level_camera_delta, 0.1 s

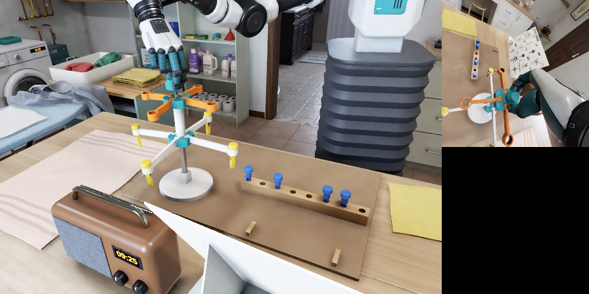R -120 238 752, 0 100 1, 50 1 -87, 29, tips 15 24 124, 24 67 126, 6 70 125, -11 42 56, -22 42 51. Base. Camera 553, -2 49 87, 100 4 0

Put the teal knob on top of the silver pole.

R500504500500500501486t502517496i498491498m500492498r500500500l500500500 B500500500
